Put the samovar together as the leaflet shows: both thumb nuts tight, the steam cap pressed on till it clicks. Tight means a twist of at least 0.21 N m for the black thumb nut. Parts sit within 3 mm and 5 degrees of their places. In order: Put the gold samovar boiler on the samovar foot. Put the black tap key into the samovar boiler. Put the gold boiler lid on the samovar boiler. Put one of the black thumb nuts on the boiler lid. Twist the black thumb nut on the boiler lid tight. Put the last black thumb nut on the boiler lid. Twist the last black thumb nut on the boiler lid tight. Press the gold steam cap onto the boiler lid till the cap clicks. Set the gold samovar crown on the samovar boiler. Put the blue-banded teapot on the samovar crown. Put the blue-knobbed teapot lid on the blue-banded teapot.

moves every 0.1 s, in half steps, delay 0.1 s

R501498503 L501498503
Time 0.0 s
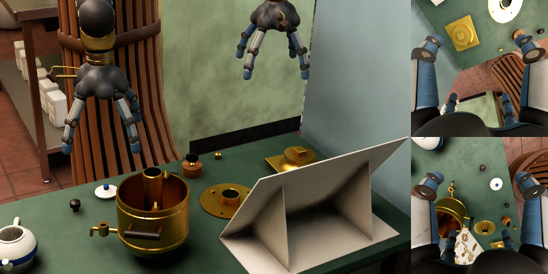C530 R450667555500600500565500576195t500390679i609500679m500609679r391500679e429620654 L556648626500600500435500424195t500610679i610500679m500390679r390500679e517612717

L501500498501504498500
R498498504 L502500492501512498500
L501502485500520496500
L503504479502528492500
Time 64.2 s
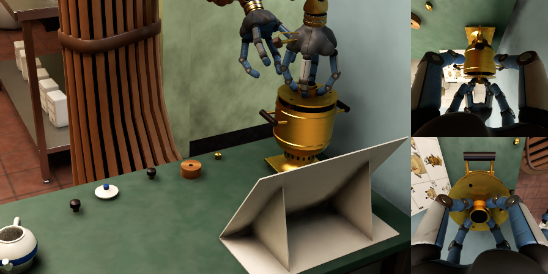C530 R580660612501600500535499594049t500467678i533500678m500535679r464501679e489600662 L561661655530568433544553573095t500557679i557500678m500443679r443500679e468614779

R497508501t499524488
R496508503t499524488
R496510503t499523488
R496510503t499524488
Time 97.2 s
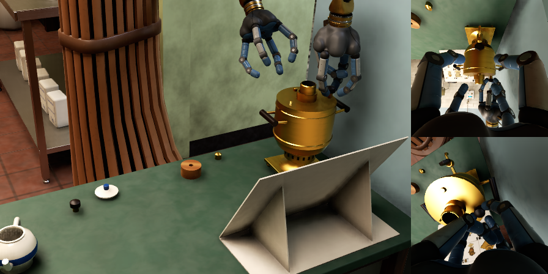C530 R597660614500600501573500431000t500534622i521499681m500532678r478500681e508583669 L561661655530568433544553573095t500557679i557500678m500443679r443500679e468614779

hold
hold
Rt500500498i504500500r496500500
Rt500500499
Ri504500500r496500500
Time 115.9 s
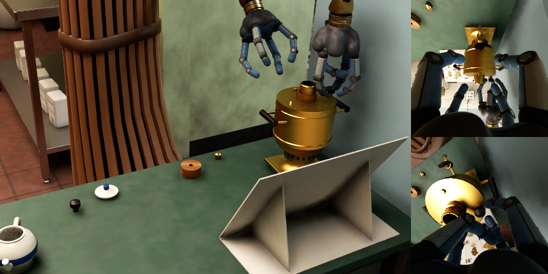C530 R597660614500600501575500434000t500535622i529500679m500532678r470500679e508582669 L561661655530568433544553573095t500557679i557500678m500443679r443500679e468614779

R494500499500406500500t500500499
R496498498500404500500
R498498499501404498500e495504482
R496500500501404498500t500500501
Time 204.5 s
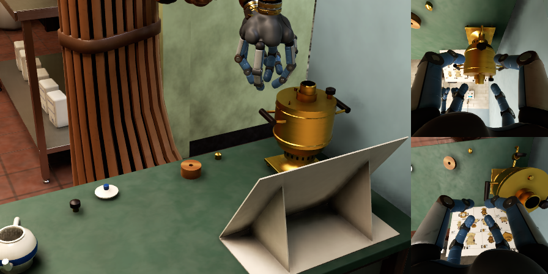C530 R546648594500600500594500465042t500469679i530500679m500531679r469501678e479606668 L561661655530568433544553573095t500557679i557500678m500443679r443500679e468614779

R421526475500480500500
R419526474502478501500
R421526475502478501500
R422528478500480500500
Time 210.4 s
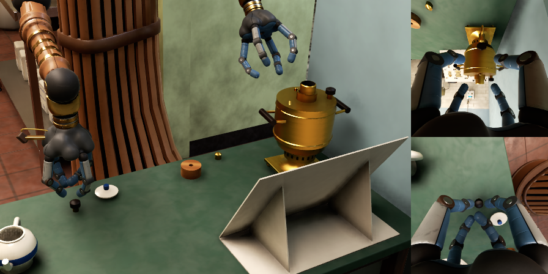C530 R426709557500600500565500576006t500470678i530500679m500495657r469501678e386613649 L560661655530568433544553573095t500557679i557500678m500443679r443500679e469614779

Rm500494493
Rm500494493
Rm500494493
Rm500495493
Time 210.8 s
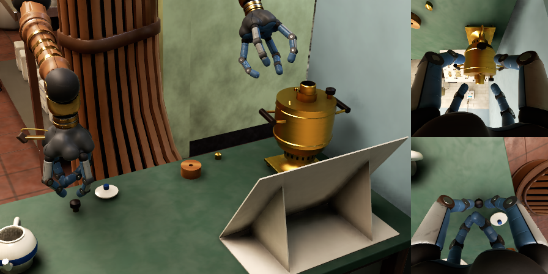C530 R426709557500600500565500576000t500470678i530500679m500488648r469501678e386613649 L560661655530568433544553573095t500557679i557500678m500443679r443500679e469614779

Rm500495493
Rm500495493
Rm500495493
Rm500496493
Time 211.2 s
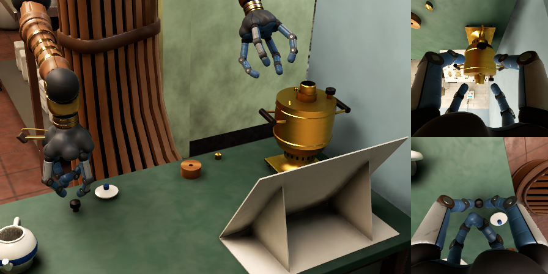C530 R426709557500600500565500576000t500470678i530500679m500482640r469501678e386613649 L560661655530568433544553573095t500557679i557500678m500443679r443500679e469614779

Rm500496492
Rm500496492
R501500503m500496492
R499506502m500496492
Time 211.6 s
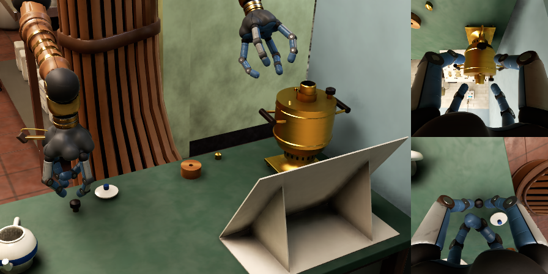C530 R426709557500600500565500576000t500470678i530500679m500477630r469501678e386613649 L560661655530568433544553573095t500557679i557500678m500443679r443500679e469614779

R499514502m500498494
R501522503m500499495
R504530502500500500500m500500496
R502534501m500500496
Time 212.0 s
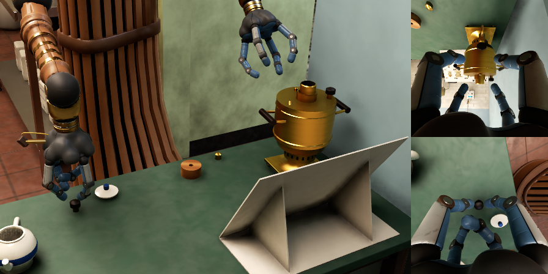C530 R427712557500600500565500576000t500470678i530500679m500473622r469501678e387613649 L560661655530568433544553573095t500557679i557500678m500443679r443500679e469614779

R501532503m500500497
R499524502m500500497
R500516504m500500497
Rm500500497
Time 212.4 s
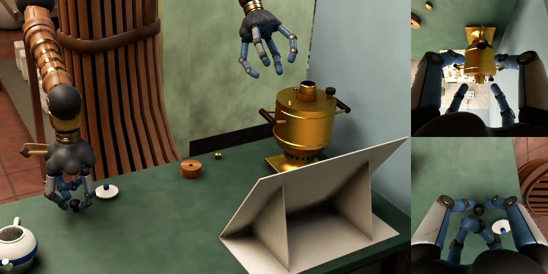C530 R427720557500600501565500576000t500470678i530500679m500473618r469501678e389613647 L560661655530568433544552573095t500557679i557500678m500443679r443500679e469614779

R499500502m500501497
Rm500501497
hold
R501498503i496500500r504499500
hold
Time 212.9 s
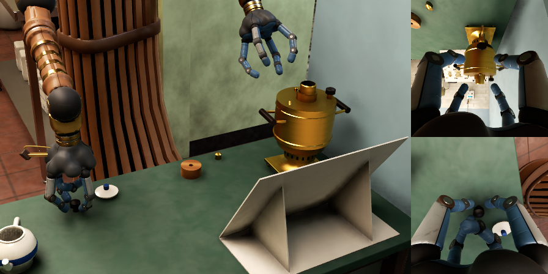C530 R427721557500600500565500576000t500470678i530500679m500474613r469501678e390614647 L560661655530568433544553573095t500557679i557500678m500443679r443500679e469614779

Ri496500500r504500500
Ri496500500r504500500
Ri496500500r504500500
Ri496500500r504500500
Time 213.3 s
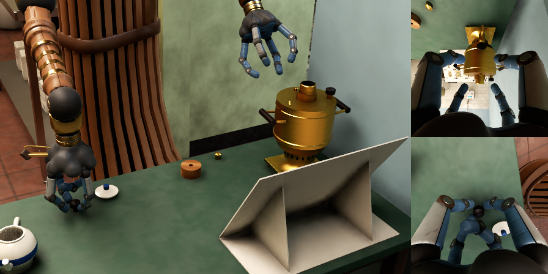C530 R427721557500600500565500576000t500470678i526500679m500474613r473500679e390614647 L560661655530568433544553573095t500557679i557500678m500443679r443500679e469614779

Ri496500500r504500500
Ri496500500r504500500
Ri496500500r504500500
Ri496501500r504500500
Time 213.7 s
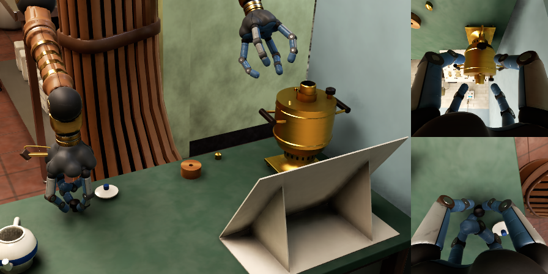C530 R427721557500600500565500576000t500470678i522500680m500474613r478500680e390614647 L560661655530568433544553573095t500557679i557500678m500443679r443500679e469614779

hold
Ri495501499r504500500
Ri493501498
Ri492501496r505500499e508504502
Ri491501495r507500497e518508509
Re527510513
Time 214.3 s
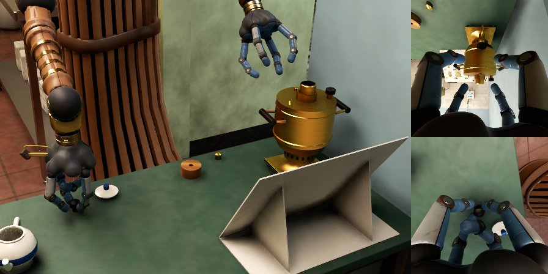C530 R427720557500600500565500576000t500470678i520500681m500474613r478500681e390614647 L560661655530568433544553573095t500557679i557500678m500443679r443500679e469614779

R499500502500500500500e533512514
Ri496499498e533512514
R501488503i494499497r509500496
R501470503i492499496e488496503
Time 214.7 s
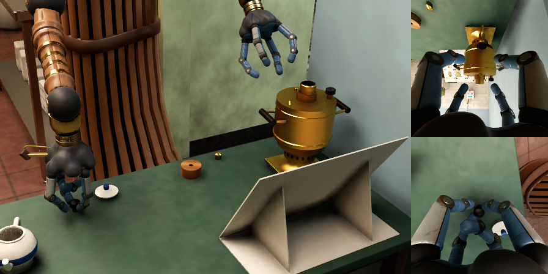C530 R427721557500600500565500576000t500470678i520500680m500474613r478500681e396616650 L560661655530568433544553573095t500557679i557500678m500443679r443500679e469614779

R498450504i491499496r509500496
R500434504i491500496
R510432507500498500500
R522440510502496501500
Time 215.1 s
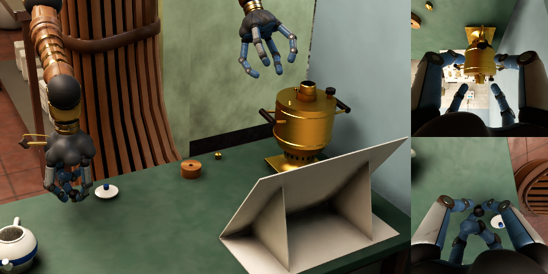C530 R427711557500600500565500576000t500470678i521499680m500474613r478500681e392615652 L560661655530568433544552573095t500557679i557500678m500443679r443500679e469614779

R540450515503494499500
R556460518501490498500
R563466521500490500500
R564466524502490501500
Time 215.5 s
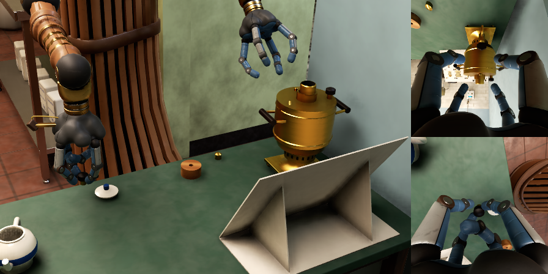C530 R435700559500600500561500579000t500470678i520499680m500474613r478500681e391615653 L560661655530568433544553573095t500557679i557500678m500443679r443500679e469614779

R565464522501488498500
R565466522501488498500
R563466521500490500500
R565464522500490500500
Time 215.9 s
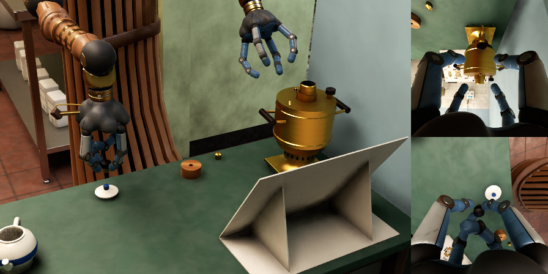C530 R449693564500600500555500584000t500470678i520499680m500474613r478500681e394616652 L560661655530568433544553573095t500557679i557500678m500443679r443500679e469614779

R567464523502488501500
R567464523500488500500
R565464522500490500500
R565464522500490500500
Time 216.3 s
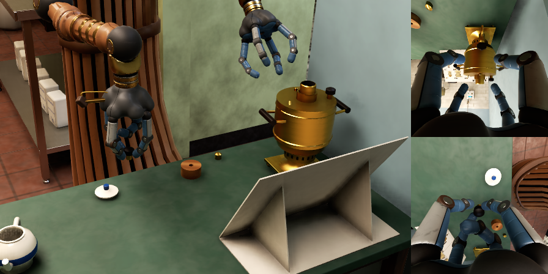C530 R464685568500600500547500588000t500470678i520499680m500474613r478500681e401617651 L560661655530568433544552573095t500557679i557500678m500443679r443500679e469614779

R564466524500488500500
R565466522500488500500
R564468520500490500500
R563468521500490500500
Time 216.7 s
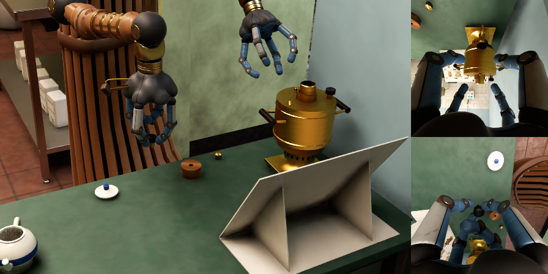C530 R478677572500600500540500592000t500470678i520499680m500474613r478500681e412619652 L560661655530568433544552573095t500557679i557500678m500443679r443500679e469614779

R563468521500490500500
R565468522500488500500
R566466525499488502500
R564464524497490501500
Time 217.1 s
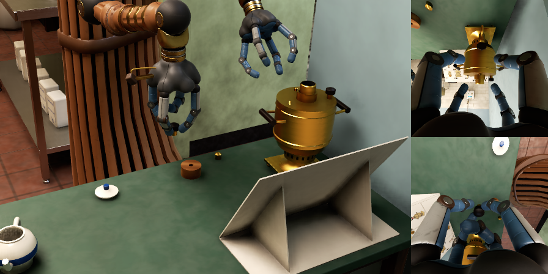C530 R492671576501600501532499595000t500470678i520499680m500474613r478500681e433620659 L560661655530568433544552573095t500557679i557500678m500443679r443500679e469614779

R564466524497490501500
R563468521499488502500
R566468520500488500500
R566466520498490499500
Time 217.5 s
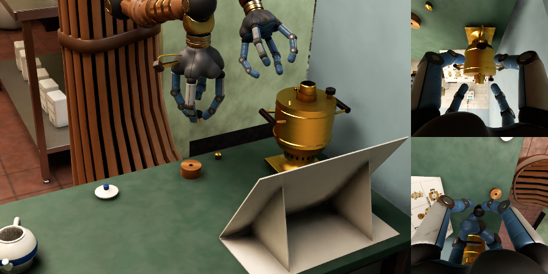C530 R507664581500600500524500597000t500470678i520499680m500474613r478500681e450617664 L561661655530568433544553573095t500557679i557500678m500443679r443500679e469614779

R566466520498490499500
R566466519500490500500e567478512
R566464520500488500500e565476512
R564464524500488500500e556476509
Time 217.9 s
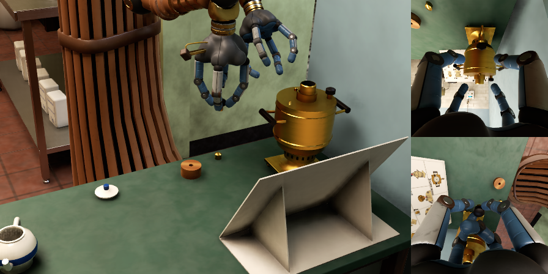C530 R522657585500600500516500599000t500470678i520499680m500474613r478500681e464613667 L561661655530568433544553573095t500557679i557500678m500443679r443500679e469614779

R562470523498490499500e549476508
R564478524498492499500
R565484527500492500500
R566488529500492500500
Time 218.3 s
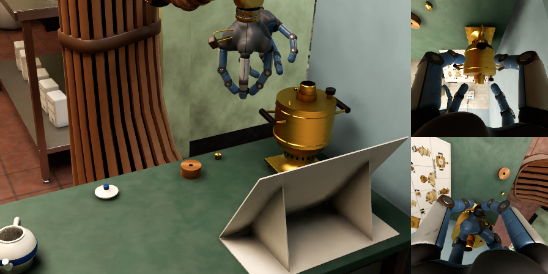C530 R537650590500600500508500600000t500470678i520499680m500474613r478500681e475608669 L561661655530568433544553573095t500557679i557500678m500443679r443500679e468614779

R568492530501494498500
R570492529501494498500e545472508
R568492528500494500500e548470507
R568492528501492498500e544470506
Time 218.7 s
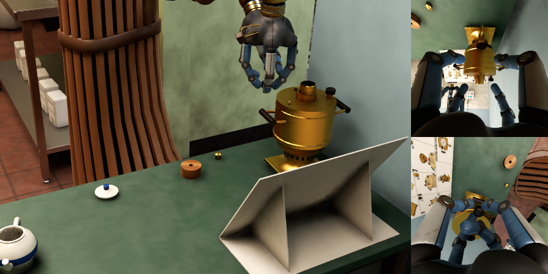C530 R552649596500600501503499600000t500470678i520499680m500474613r478500681e484603670 L561661655530568433544553573095t500557679i557500678m500443679r443500679e468614779

R559504526499494497500
R549520523499496497500
R529532518
R512534508
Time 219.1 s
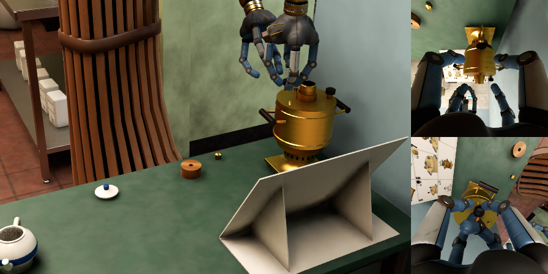C530 R566650601500600501498499600000t500470678i520499680m500474613r478500681e491598671 L561661655530568433544553573095t500557679i557500678m500443679r443500679e468614779

R501524503
hold
R497500501
hold
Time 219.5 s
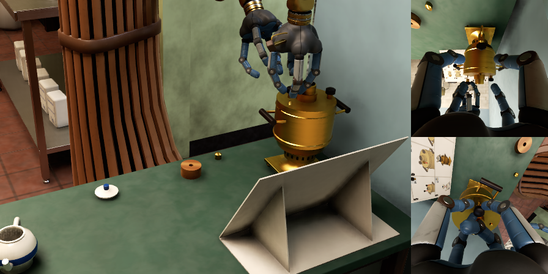C530 R568655603500600501498499600000t500470678i520499680m500474613r478500681e490598671 L561661655530568433544553573095t500557679i557500678m500443679r443500679e468614779

hold
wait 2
R495498497
hold
hold
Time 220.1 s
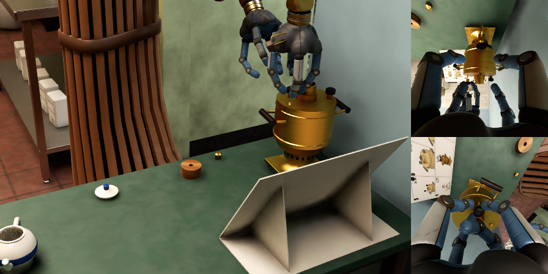C530 R568656603500600501498499600000t500470678i520499680m500474613r478500681e490599671 L561661655530568433544553573095t500557679i557500678m500443679r443500679e468614779

hold
R497500501
R497502501
R497504501
R496504500
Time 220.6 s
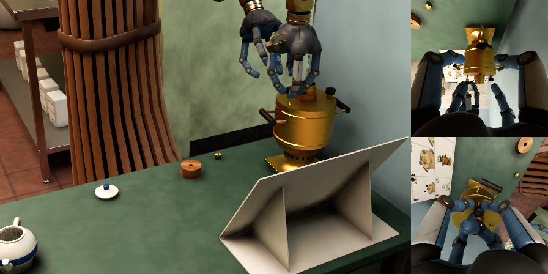C530 R567656602500600501498499600000t500470678i520499680m500474613r478500681e490599670 L561661655530568433544553573095t500557679i557500678m500443679r443500679e468614779

R496504500
R497506501
R496506503
R496504503
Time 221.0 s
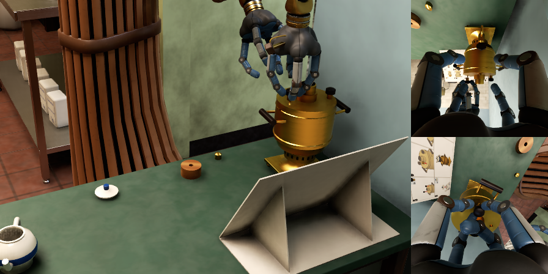C530 R567657602500600501498499600000t500470678i520499680m500474613r478500681e489599670 L561661655530568433544553573095t500557679i557500678m500443679r443500679e468614779

R497504501
R497506501
R496506500
R496504500
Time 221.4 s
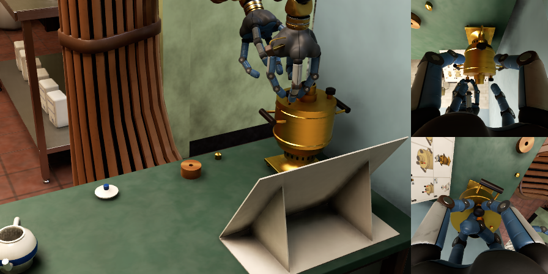C530 R567659603500600501498499600000t500470678i520499680m500474613r478500681e489599670 L561661655530568433544553573095t500557679i557500678m500443679r443500679e468614779

hold
R497500501
hold
hold
R496500498499498502500
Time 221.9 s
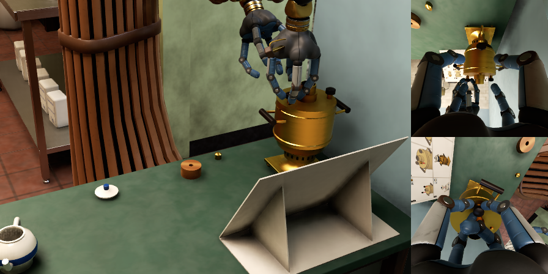C530 R567659603501600501498499600000t500470678i520498680m500474613r478499681e489599670 L561661655530568433544553573095t500557679i557500678m500443679r443500679e468614779

R496502498
R496502498
R496500498498500499500
hold
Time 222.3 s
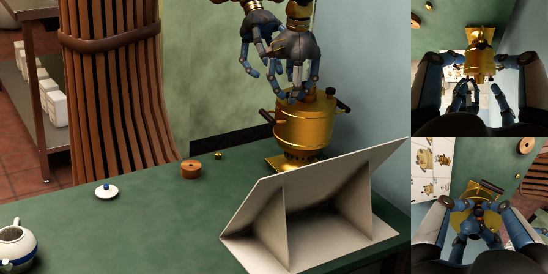C530 R567660602500600501497499600000t500470678i520499680m500474613r478500681e489599670 L561661655530568433544553573095t500557679i557500678m500443679r443500679e468614779

hold
R496502500500530500500e513490511
R496502500500560500500
R497500501500572500500
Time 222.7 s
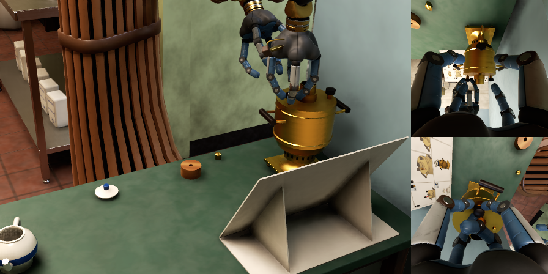C530 R567660602501600500513500599000t500470678i520499680m500474613r478502681e490599671 L561661655530568433544553573095t500557679i557500678m500443679r443500679e468614779

R496500500499572502500i495503498r508498497e521484517
R496502500499572502500i493504497
R496500498500572500500i491504496
R496500500500572500500i491504495e523480516
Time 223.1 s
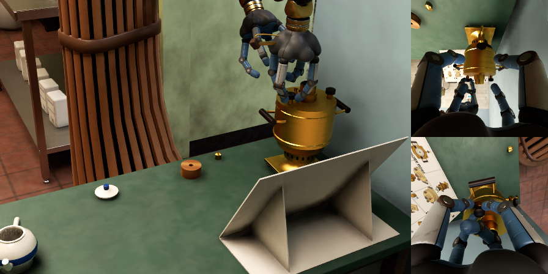C530 R568660602500600500563500578000t500470678i520500680m500474613r478503681e493596675 L561661655530568433544553573095t500557679i557500678m500443679r443500679e468614779

R497502501502572501500
R497502501500572500500i491500495
R497500501499572502500
R497500501499570502500e526474515
